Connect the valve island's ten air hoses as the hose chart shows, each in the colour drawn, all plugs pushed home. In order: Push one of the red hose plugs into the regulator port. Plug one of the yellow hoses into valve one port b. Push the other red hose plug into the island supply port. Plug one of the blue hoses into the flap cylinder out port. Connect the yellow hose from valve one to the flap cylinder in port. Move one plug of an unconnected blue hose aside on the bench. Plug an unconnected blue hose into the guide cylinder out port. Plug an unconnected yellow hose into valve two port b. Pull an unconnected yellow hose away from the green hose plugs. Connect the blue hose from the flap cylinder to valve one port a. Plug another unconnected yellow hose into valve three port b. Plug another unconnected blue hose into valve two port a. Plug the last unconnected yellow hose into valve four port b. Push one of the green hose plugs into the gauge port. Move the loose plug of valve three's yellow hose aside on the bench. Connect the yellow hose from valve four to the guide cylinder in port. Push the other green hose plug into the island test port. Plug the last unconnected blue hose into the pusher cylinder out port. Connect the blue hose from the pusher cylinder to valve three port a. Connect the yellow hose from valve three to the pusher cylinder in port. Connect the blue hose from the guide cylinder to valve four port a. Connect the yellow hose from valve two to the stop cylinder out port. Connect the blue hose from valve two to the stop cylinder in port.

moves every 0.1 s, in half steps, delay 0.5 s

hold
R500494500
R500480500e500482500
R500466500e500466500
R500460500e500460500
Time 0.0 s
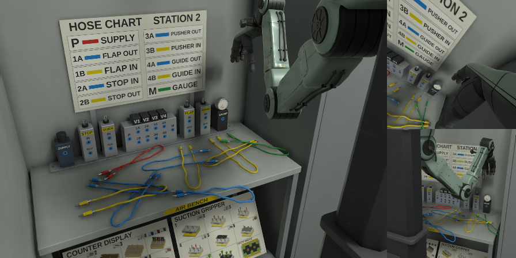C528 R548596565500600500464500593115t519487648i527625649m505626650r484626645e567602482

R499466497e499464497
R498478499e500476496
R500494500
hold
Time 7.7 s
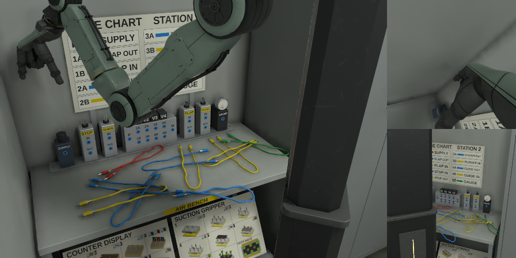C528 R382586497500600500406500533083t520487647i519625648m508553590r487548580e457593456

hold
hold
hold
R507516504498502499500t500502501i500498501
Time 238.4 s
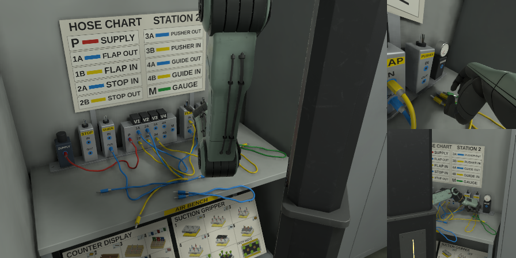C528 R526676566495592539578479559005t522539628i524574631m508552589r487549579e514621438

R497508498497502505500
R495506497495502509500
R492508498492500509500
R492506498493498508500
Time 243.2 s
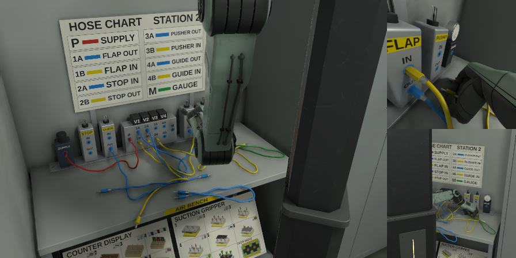C528 R518687567485594531583495556001t522540628i524570631m508552590r487548579e512619445

Rm500500496r500500496
Rt503526485i505476484m500500496r500500497
Rm500500496r500500497
Rm500500496r500501497
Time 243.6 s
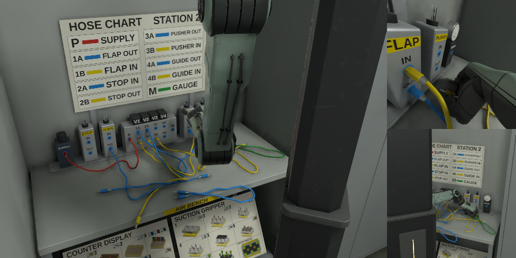C528 R518687567485594530583495556000t523541628i525567630m508552589r487548579e512619445

Rt503526484m500500496r500501497
hold
Rm500500497r500501497
hold
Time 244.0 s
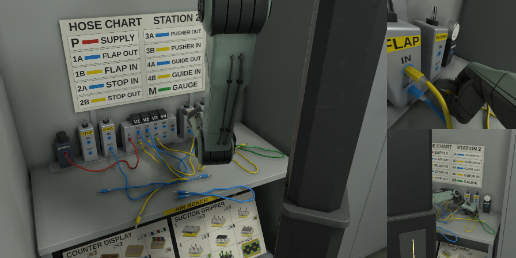C528 R518687567485594530583495556000t523542628i525566630m508552583r487549574e512619445

Rm500501498r500501498
hold
hold
hold
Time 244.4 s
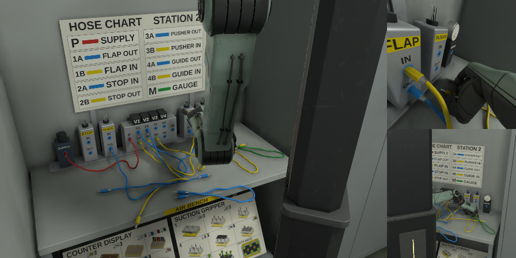C528 R518687567485594530583495556000t523542628i525566630m508552579r487550570e512619445

R498498499
R498486499
R495460497500500500500t504524484i505478484m500501499r500501499
R490436494499500502500t503521487i504481487m500501498r500501498
R483414490496502502500t502517491i503485491m500501497r500501498
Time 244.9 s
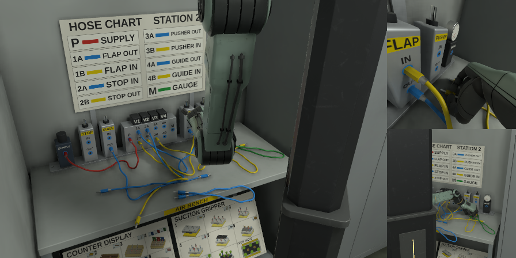C528 R518687567485594531583495556000t523542628i525566630m508553576r486551568e512619445

R476404486495502504500t502516491m500501499
R461410480494504506500t502518489i504483489
R446428474491506508500t503521487i505480487m500500501r500500501
R428454466486508513500t503524486i505478485
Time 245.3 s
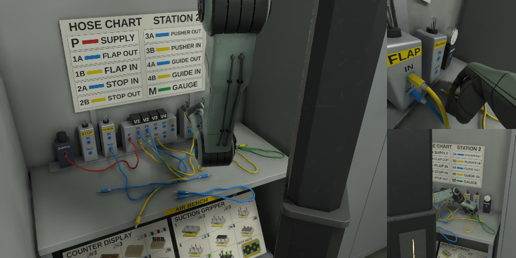C528 R517679566484594530583496556000t523543628i525566631m508554575r486552567e512620443

R413478459483510518500t504526484i506476483m500499501
R407496456482512520500
R411510458482510520500
R426532465486508517500
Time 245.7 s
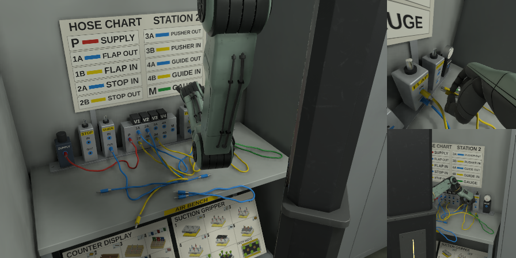C528 R509660561481594527585502553000t523543628i525566631m508555574r486552566e510620442

R443550474490506510500
R457562482493502508500
R468566491497502505500
R476558502498502503500
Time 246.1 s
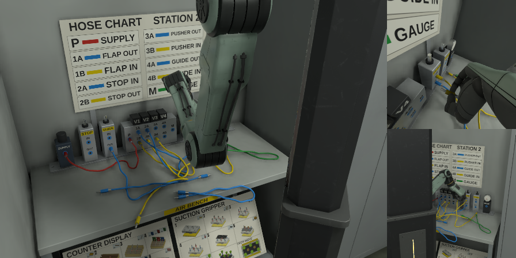C528 R489659552470594518588519544000t523543628i525566631m508554575r486552567e506619444

R478542515
R485524519
R491510516
R497502510
